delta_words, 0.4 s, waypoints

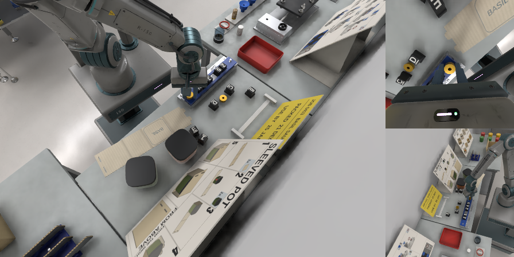R -6 618 413, 1 100 1, -100 1 -3, 27. Camera 670, 1 91 41, 100 -1 0

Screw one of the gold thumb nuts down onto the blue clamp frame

R right 1 away 1 cw 54 close 27
